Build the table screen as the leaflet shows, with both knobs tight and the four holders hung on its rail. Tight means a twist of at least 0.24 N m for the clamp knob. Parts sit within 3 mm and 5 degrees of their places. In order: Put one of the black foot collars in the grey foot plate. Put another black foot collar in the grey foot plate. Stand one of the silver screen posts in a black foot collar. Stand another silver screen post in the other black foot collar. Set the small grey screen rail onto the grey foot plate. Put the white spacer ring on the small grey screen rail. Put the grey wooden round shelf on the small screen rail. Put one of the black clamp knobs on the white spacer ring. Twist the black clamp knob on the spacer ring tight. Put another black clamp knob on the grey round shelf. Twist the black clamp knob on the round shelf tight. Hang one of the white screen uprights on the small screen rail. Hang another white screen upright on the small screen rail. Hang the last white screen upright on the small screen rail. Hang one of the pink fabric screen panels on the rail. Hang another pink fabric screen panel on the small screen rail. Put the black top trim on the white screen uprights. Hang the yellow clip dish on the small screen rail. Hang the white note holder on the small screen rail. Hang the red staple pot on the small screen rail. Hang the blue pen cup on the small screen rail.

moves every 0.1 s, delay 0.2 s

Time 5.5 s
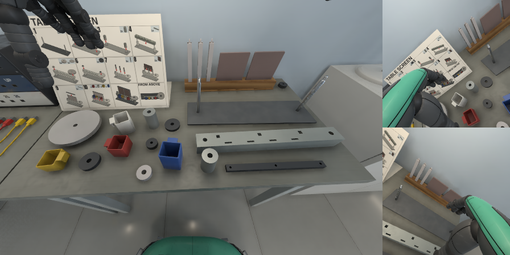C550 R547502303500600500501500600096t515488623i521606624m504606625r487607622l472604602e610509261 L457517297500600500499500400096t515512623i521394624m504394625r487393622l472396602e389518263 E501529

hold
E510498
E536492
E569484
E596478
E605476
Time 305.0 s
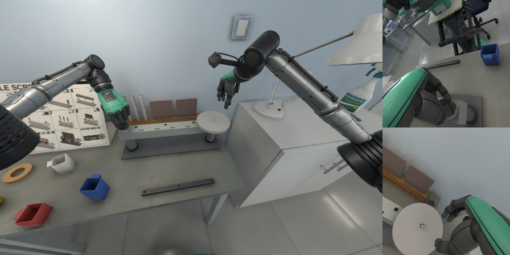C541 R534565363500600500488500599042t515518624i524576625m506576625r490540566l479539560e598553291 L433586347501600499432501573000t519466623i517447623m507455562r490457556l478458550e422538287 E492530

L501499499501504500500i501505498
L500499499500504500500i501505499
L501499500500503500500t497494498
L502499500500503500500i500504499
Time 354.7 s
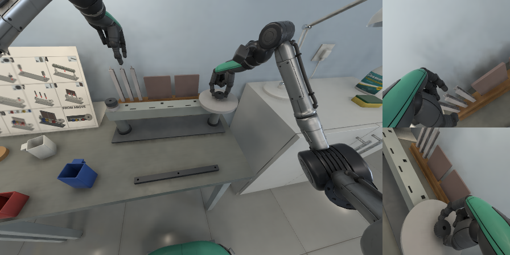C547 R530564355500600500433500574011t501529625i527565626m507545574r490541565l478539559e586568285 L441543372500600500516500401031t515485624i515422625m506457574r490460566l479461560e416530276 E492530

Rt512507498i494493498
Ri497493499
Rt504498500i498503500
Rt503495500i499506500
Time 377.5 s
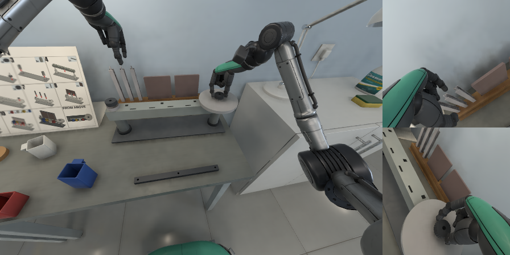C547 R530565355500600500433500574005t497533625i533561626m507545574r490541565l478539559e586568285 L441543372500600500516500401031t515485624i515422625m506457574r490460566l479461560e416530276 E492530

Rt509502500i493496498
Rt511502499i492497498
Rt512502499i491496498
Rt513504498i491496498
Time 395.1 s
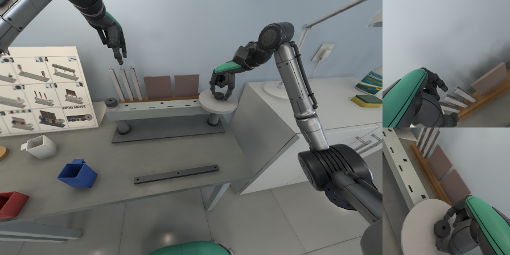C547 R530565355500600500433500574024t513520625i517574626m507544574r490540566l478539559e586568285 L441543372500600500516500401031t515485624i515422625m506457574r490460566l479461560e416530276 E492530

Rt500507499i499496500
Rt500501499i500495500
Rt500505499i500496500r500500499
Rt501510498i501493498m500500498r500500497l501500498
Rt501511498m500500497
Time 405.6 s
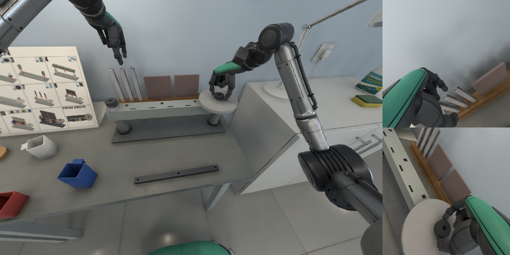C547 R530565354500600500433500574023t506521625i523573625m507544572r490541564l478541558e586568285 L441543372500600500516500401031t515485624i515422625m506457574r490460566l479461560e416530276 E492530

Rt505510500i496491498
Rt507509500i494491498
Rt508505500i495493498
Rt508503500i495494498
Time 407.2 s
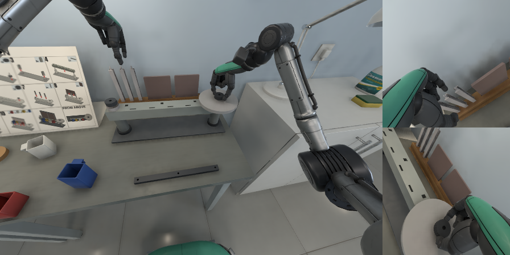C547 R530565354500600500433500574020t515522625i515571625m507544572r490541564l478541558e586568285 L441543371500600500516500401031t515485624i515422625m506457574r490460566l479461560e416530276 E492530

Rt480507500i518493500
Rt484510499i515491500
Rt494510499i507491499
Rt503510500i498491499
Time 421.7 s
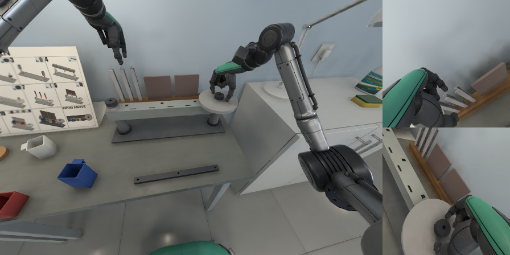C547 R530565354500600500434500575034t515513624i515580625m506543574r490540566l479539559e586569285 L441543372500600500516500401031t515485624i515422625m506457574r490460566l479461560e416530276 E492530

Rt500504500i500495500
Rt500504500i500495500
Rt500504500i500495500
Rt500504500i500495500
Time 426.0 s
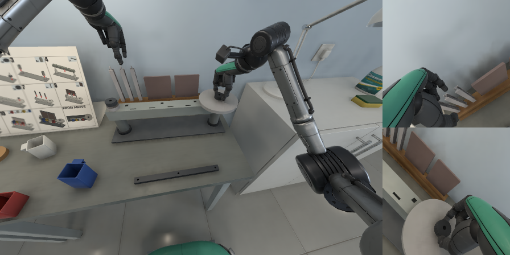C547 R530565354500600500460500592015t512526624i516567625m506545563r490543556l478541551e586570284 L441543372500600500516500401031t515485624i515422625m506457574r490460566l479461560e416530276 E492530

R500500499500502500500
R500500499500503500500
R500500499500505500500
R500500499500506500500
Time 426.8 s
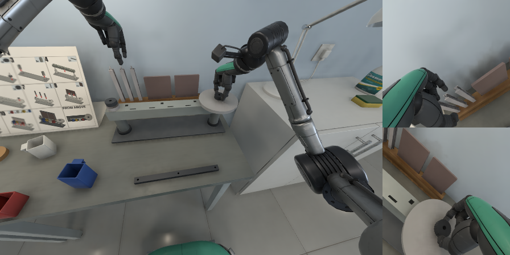C547 R530565354499600500468500595015t512526624i516567625m506545563r490543556l478541551e585570285 L441543372500600500516500401031t515485624i515422625m506457574r490460566l479461560e416530276 E492530

R500500499500506500500
R500500499500505499500t514530489
R501500499500504499500
R501500499500503500500
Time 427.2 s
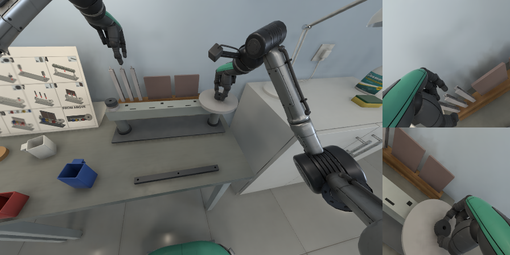C547 R530565354499600500474500597015t513526624i516567625m506545563r490543556l478541551e584570285 L441543372500600500516500401031t515485624i515422625m506457574r490460566l479461560e416530276 E492530

R500499499500500500500
hold
hold
hold
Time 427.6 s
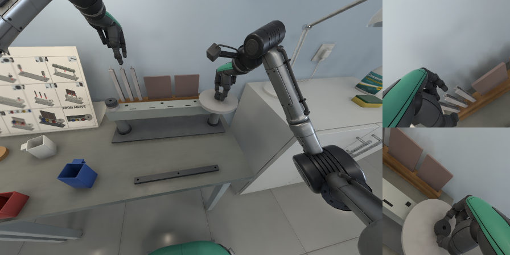C547 R530565354500600500476500597015t514526624i516568625m506545563r490543556l478541551e584570285 L441543372500600500516500401031t515485624i515422625m506457574r490460566l479461560e416530276 E492530

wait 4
Rt513530489
hold
Rt512527490i503472490
Rt505513497i500487497
Rt499500500i501500500
Rt500499500i502501500
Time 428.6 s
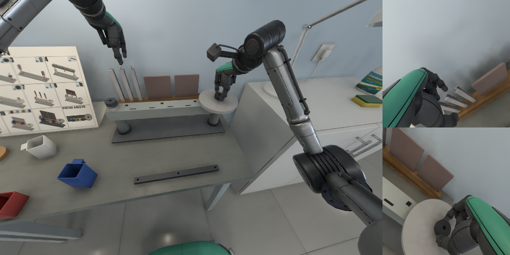C547 R530565354500600500476500597016t516526624i516568625m506545563r490543556l478541551e584570285 L441543372500600500516500401031t515485624i515422625m506457574r490460566l479461560e416530276 E492530

Rt500498500i501501500
R500500500t500498500i500501500
Rt500496500i500503500
Rt500492500i499509500m500499505r500498504l500500503
Ri499507500m500498507r500499504l500499503
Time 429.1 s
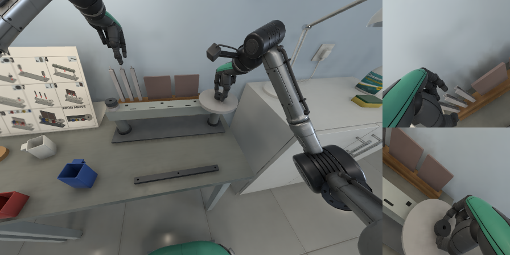C547 R530565354500600500476500597020t515523624i517571626m506545563r490543556l478541551e584570285 L441543372500600500516500401031t515485624i515422625m506457574r490460566l479461560e416530276 E492530

Rt500496500i499503500m500498508r500498507l501498506
Rm500500506r500500504
Rr500500503l500500503
R500498500m500500502r500500502l500500502
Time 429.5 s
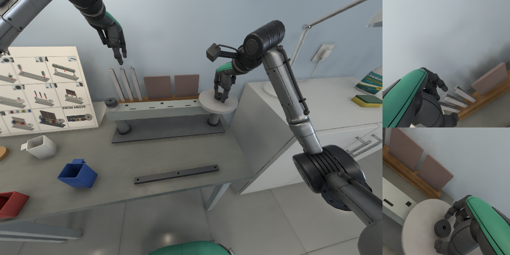C547 R530565354500600500476500597030t515516624i516578626m506543570r490541561l478540555e584570285 L441543372500600500516500401031t515485624i515422625m506457574r490460566l479461560e416530276 E492530

R500495500r500500502
R501490499m500500501
R501491499r500499501l500500501
Rt500501500r500499501
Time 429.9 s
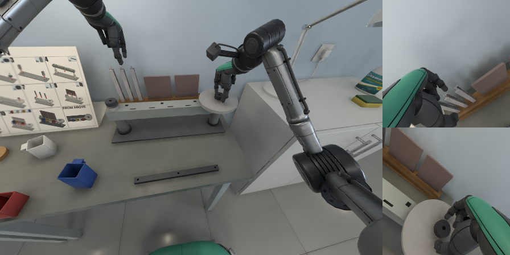C547 R530565354500600500476500597030t515516624i515577626m506543574r490541564l479539559e584570285 L441543372500600500516500401031t515485624i515422625m506457574r490460566l479461560e416530276 E492530

R500498500
R500499500
Lt500499500i500501500
R501495500500498500500 L500499501t500495500i500505500
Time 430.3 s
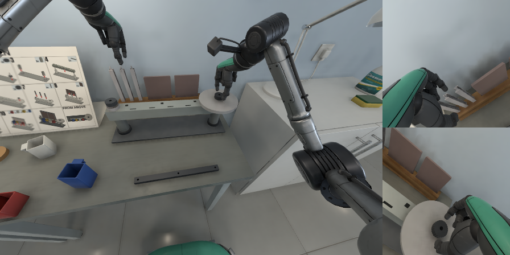C547 R530562354500600500476500597029t515516624i515577626m506544574r490540566l478539560e584568286 L441543372500600500516500401031t515485624i515422625m506457574r490460566l479461560e416530276 E492530

R501487499500497500500 L500500504
R504480499500495500500 L501500507500499500500t500496500i500505500
R506476498500492500500 L501501509t500496500i500505500
R510476497500490500500 L501501511
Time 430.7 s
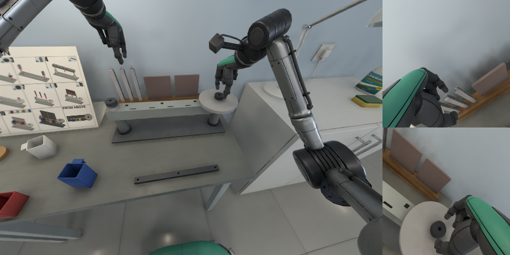C547 R531561354500600500475500597029t515516624i515577626m506544574r490540566l478539560e583567287 L441543372500600500516500401026t515482624i515425625m506457574r490460566l479461560e416530276 E492530

R513479496501490501500e511488501 L501502511500499500500t500497500
R518482495500490500500e520486497 L501503510t500497500i500504499
R523483493500489500500e526484494 L501504509t500501500i499500500
R528484492500489500500e529484491 L501504507500499501500t500499500i500502500
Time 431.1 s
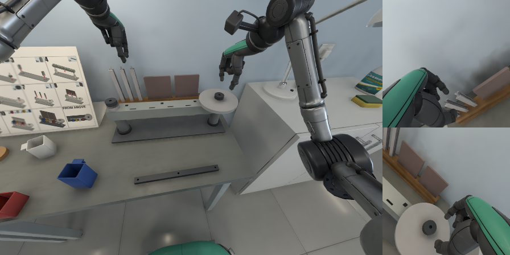C547 R534551353500600500462499593029t515516624i515577626m506544574r490540566l478539560e585563289 L442543377500600500517500401019t515478624i516430625m506457574r490460566l479461560e421528278 E492530

R531486491500489500500e529486488 L501504506t500491498i501510498m500500498r500500498l500500498
R535487491500489501500e531485485 L501505506500499500500t500499500i500499500m500499500r500500501l501500500
R538490490500489501500e528489483 L500507505i499496501m500500501r500500501l500500501
R540493489499490500500e523494483 L500509504i499494501m500500501l500500501
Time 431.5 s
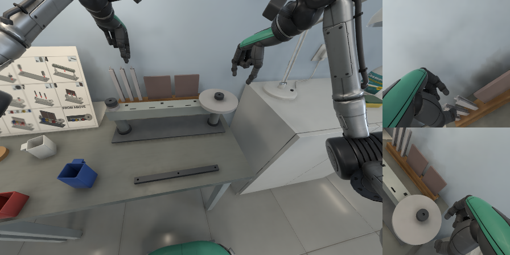C547 R543545351500600501450499587029t515516624i515577626m506544574r490540566l478539560e597556285 L442545380500600499518499402017t515477624i515432625m506457574r490460566l479461560e425527280 E492530

R537495489499491500500 L501508503
R531497491500493500500e517495485 L501507502
R524498493500495500500e517492485 L500505501
R514498496e513492490
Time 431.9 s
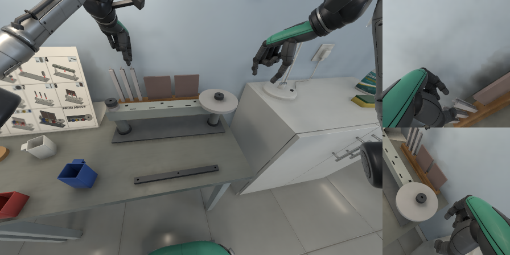C546 R559542345499600501438499578029t515516624i515577626m506544574r490540566l478539560e604553277 L441549382500600499517499401017t515476624i515431625m506456574r490460566l479461560e424528281 E492530

R505499498e506495496 L499501499
hold
R500499500
hold
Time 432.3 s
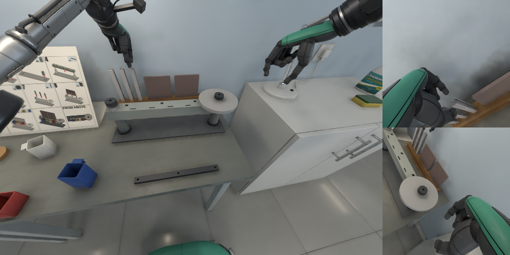C547 R567541345499600501433499574029t515516624i515577626m506544574r490540566l478539560e612551274 L442550382500600499519499402017t515476624i515431625m506456574r490460566l479461560e426529280 E492530

hold
hold
L501499500
hold
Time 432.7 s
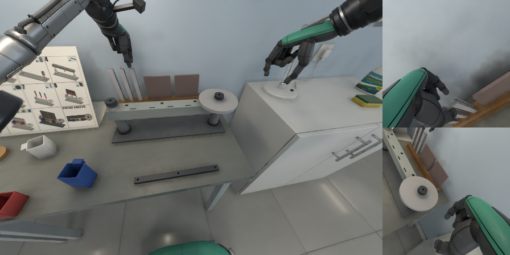C547 R567541345499600501433499574029t515516624i515577626m506544574r490540566l478539560e612550274 L442550382500600499519499402017t515476624i515431625m506456574r490460566l479461560e426529280 E492530

hold
L500499499
hold
L499500500
L499503500
L499505500
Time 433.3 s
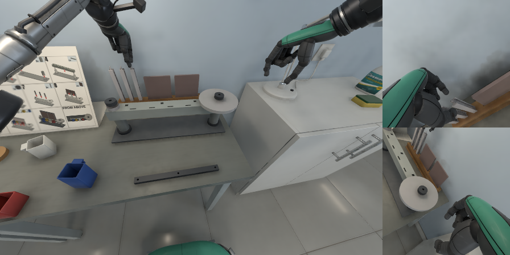C547 R567541345499600500433499574029t515516624i515577626m506544574r490540566l478539560e612550274 L442550382500600499519499402017t515476624i515431625m506456574r490460566l479461560e426529280 E492530

L499506500
L499506500
L499506500
L499506501
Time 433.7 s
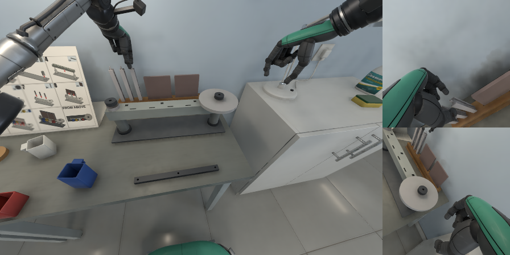C547 R567541345499600500433499574029t515516624i515577626m506544574r490540566l478539560e612550274 L442552382500600499519499402017t515476624i515431625m506456574r490460566l479461560e426530280 E492530

L499506501
L500506501
L499505500
L499505500
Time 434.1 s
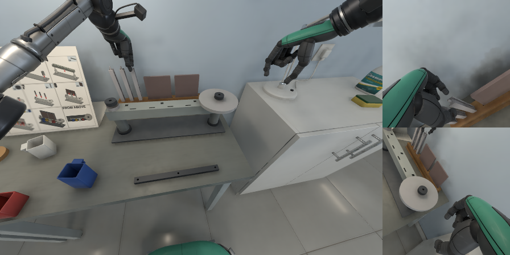C547 R567541345499600500433499574029t515516624i515577626m506544574r490540566l478539560e612550274 L442554382500600499519499402017t515476624i515431625m506456574r490460566l479461560e426531280 E492530

L499505500
L499505500
L499504500
hold
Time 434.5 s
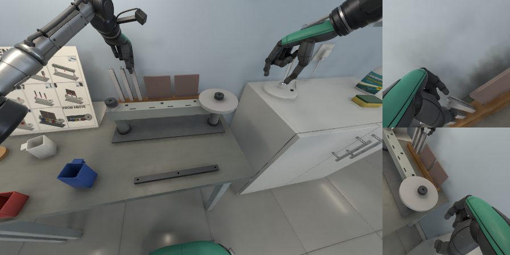C547 R567541345499600500433499574029t515516624i515577626m506544574r490540566l478539560e612550274 L441557383500600499519499402017t515476624i515431625m506456574r490460566l479461560e425532280 E492530

L500500500
hold
hold
L502500499
L503500498
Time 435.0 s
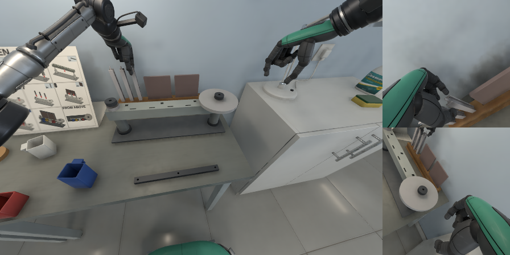C547 R567541345499600500433499574029t515516624i515577626m506544574r490540566l478539560e612550274 L441558383500600499519499402017t515476624i515431625m506456574r490460566l479461560e425533280 E492530

hold
L502500498
hold
hold
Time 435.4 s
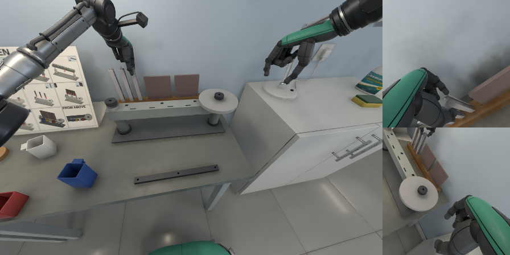C547 R567541345499600500433499574029t515516624i515577626m506544574r490540566l478539560e612550274 L442558382500600499519499402017t515476624i515431625m506456574r490460566l479461560e425533280 E492530

L500499500
hold
Lt500498500i500502500
Lt500496500i500505500
Lt500496500
Lt500496500i500505500
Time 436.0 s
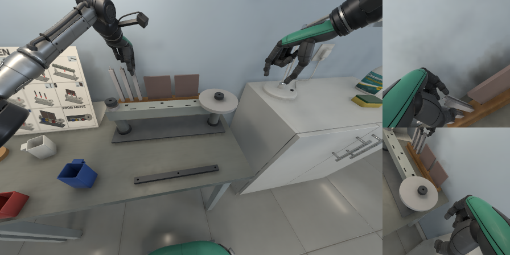C547 R567541345499600500433499574029t515516624i515577626m506544574r490540566l478539560e612550274 L442558382500600499519499402016t515475624i515432625m506457574r490460566l479461560e425534280 E492530

Lt500497500i500505500
Lt499497500i500505500
Lt500497500i501505500
Lt500497500i501505500
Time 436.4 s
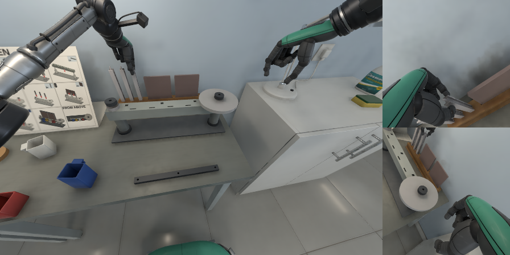C547 R567541345499600500433499574029t515516624i515577626m506544574r490540566l478539560e612550274 L442558382500600499519499402009t515471624i515437626m506457574r490460566l479461560e425534280 E492530

Lt500501500i500501500
Lt501493498i501508497m500500499r500500499l500500499
Lt501485495i502514494m500500497r500500497l500500497
Lt502480493i503518492l501500497
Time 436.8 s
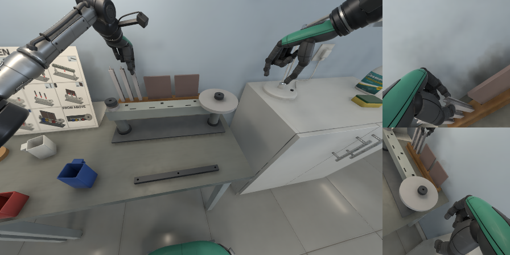C547 R567541345499600500433499574029t515516624i515577626m506544574r490540566l478539560e612550274 L442558382500600499519499402006t515470624i516441626m506457574r490460566l479461560e425534280 E492530

Li503517493m500500497r500500497
Lm500500497r500500497l501499498
Lm500500497r500500497l500500498
Lm500500497r500500497l500500498
L500498499m500500497r500500497l500500498
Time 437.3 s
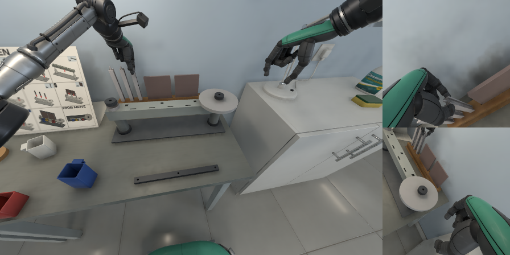C547 R567541345499600500433499574029t515516624i515577626m506544574r490540566l478539560e612550274 L442558382500600499519499402003t515468624i516443625m506456570r490460562l479460556e425534280 E492530

L500496499
L500494499m500500497r500499498l500499498
L500494500
L500493500
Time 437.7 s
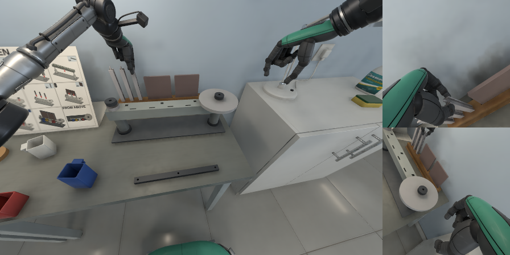C547 R567541345499600500433499574029t515516624i515577626m506544574r490540566l478539560e612550274 L442558382500600499519499402003t515468624i516443625m507456567r490460559l479460553e425533280 E492530

L500493500m500499498r500499499l500499499
L500492500
L500493499
L500494499r499499499
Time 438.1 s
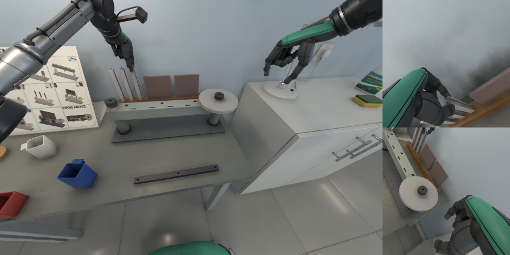C547 R567541345499600500433499574029t515516624i515577626m506544574r490540566l478539560e612550274 L442555382500600499519499402003t515468624i516443625m507456564r490459557l479459552e425532280 E492530

L500494499
L500493500
L501493500
L501494500
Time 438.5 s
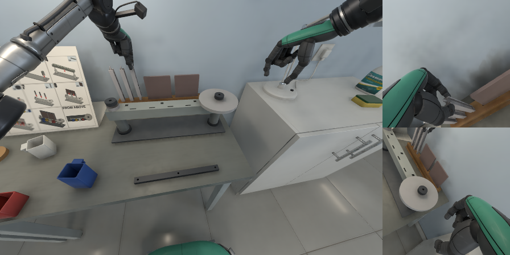C547 R567541345499600500433499574029t515516624i515577626m506544574r490540566l478539560e612550274 L442553382500600499519499402004t515468624i516443625m507455563r490458556l478458551e426531280 E492530

L501494500
L500493500
L500493500
L499493500
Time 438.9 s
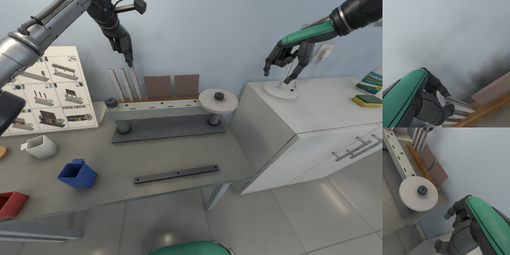C547 R567541345499600500433499574029t515516624i515577626m506544574r490540566l478539560e612550274 L442550382500600499519499402004t515468624i516443625m507455563r490458556l478458551e427529280 E492530

L500493500
L500494499
L500496499
hold
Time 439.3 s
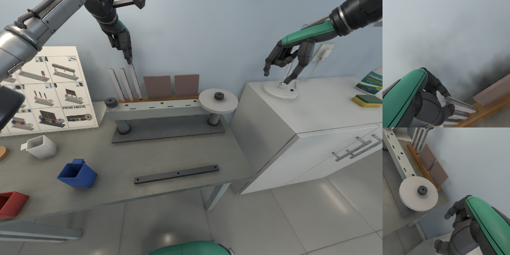C547 R567541345499600500433499574029t515516624i515577626m506544574r490540566l478539560e612550274 L442548382500600499519499402004t515468624i516443625m507455563r490458556l478458551e428527281 E492530

hold
hold
L501494497
L502488494
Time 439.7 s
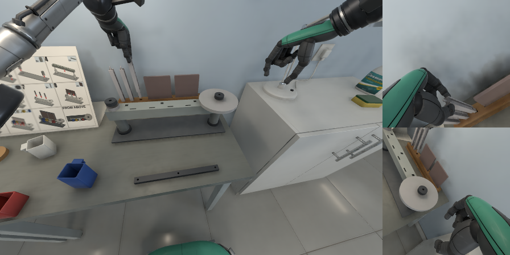C547 R567541345499600500433499574029t515516624i515577626m506544574r490540566l478539560e612550274 L442547382500600499519499402004t515468624i516443625m507455563r490458556l478458551e428527281 E492530

L503481491501500500500
L504478488
L506478486
L510479485e494492497
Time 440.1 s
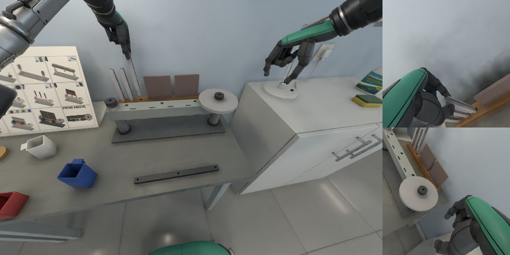C547 R567541345499600500433499574029t515516624i515577626m506544574r490540566l478539560e612550274 L443542380500600500519500402004t515468624i516443625m507455563r490458556l478458551e427526280 E492530

L513481486
L516482486
L520483486
L523483486
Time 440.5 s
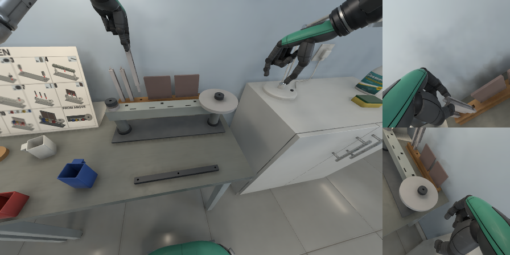C547 R567541345499600500433499574029t515516624i515577626m506544574r490540566l478539560e612550274 L448534374500600500519500402004t515468624i516443625m507455563r490458556l478458551e424523279 E492530

L527485487
L529486488
L530488488
L531489487500501500500
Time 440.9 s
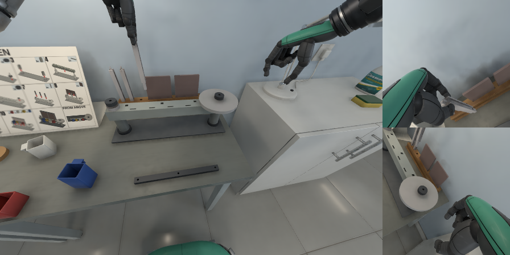C547 R567541345499600500433499574029t515516624i515577626m506544574r490540566l478539560e612550274 L458527369500600500519500402004t515468624i516443625m507455563r490458556l478458551e426521279 E492530

L530493487
L528495488
L527497489
L527498489e510496501
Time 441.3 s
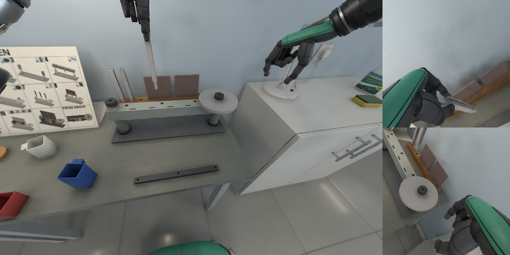C547 R567541345499600500433499574029t515516624i515577626m506544574r490540566l478539560e612550274 L468524365500600501518501402004t515468624i516443625m507455563r490458556l478458551e431520280 E492530

L528500490e510496501
L528500490
L528501490499501500500
L529499490e513494500
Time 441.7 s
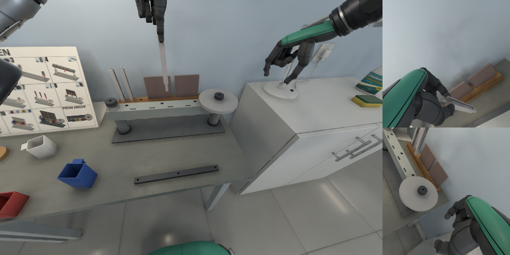C546 R566541344499600501434499575029t515516624i515577626m506544574r490540566l478539560e610550273 L479523361500600501517501401004t515468624i516443625m507455563r490458556l478458551e433518282 E492530

L528499490t503481494r500499499e513490499
L528499491e515492499
L528499491e516494499
L527502491e516497500
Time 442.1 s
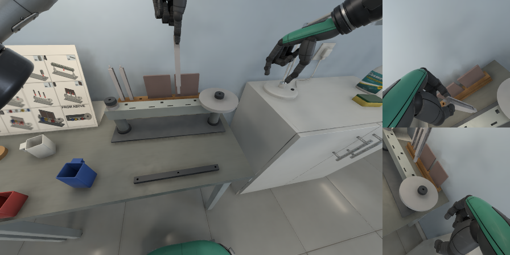C547 R567540344499600500433499574029t515516624i515577626m506544574r490540566l478539560e612550274 L493523356500600500517500401004t515468624i516443625m507455563r490458556l478458551e441515281 E492530

L524504493e512496499
L520507494e509495499
L515506495e504495498
L511503496e503495498
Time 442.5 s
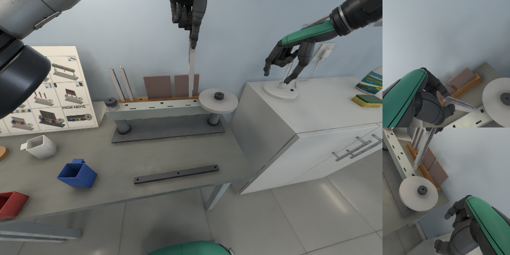C547 R567541345499600500433499574029t515516624i515577626m506544574r490540566l478539560e612550274 L503524354500600500517500401004t515468624i516442625m507455563r490457556l478458551e447514281 E492530

L506502497
hold
hold
hold
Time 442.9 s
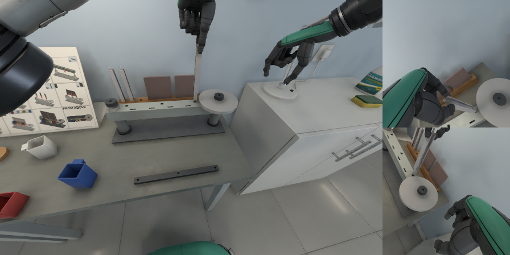C546 R566541344499600501434499575029t515516624i515577626m506544574r490540566l478539560e610551273 L506527352500600500516500401004t515468624i516442625m507455563r490457556l478458551e447512282 E492530

hold
hold
L500500500
L499500500e498497499
L499501500e497496499
